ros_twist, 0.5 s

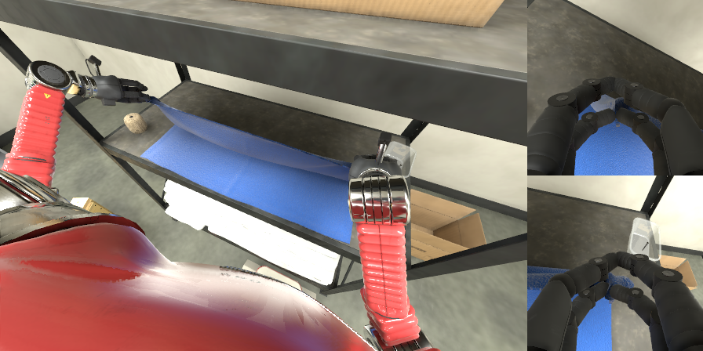R 472 -101 1068, 84 -13 -52, 0 -97 25, 0, tips 18 -2 147, 18 6 149, -18 1 143, -18 -14 149. L 475 685 1069, 83 -14 -54, 12 -90 42, 0, tips 18 4 146, 18 -5 148, -18 -6 143, -18 8 145. Head 25 54. Camera 85 30 1436, 53 24 -81, 42 -91 0

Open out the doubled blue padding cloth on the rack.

right_twist: {linear: {x: 0.062, y: 0.003, z: 0.056}, angular: {x: -0.05, y: -0.12, z: 0.03}}
right_gripper: {position: 0.000}
right_thumb: {thumb_x: 0.000, thumb_y: 0.000, thumb_z: 0.000}
right_index: {index_x: 0.000, index_y: 0.000, index_z: 0.000}
right_middle: {middle_x: 0.000, middle_y: 0.000, middle_z: 0.000}
right_ring: {ring_x: 0.000, ring_y: 0.000, ring_z: 0.000}
left_twist: {linear: {x: 0.062, y: 0.002, z: 0.057}, angular: {x: -0.07, y: -0.20, z: 0.07}}
left_gripper: {position: 0.000}
left_thumb: {thumb_x: 0.000, thumb_y: 0.000, thumb_z: 0.000}
left_index: {index_x: 0.000, index_y: 0.000, index_z: 0.000}
left_middle: {middle_x: 0.000, middle_y: 0.000, middle_z: 0.000}
left_ring: {ring_x: 0.000, ring_y: 0.000, ring_z: 0.000}
head: {pan: 0.00, tilt: 0.00}
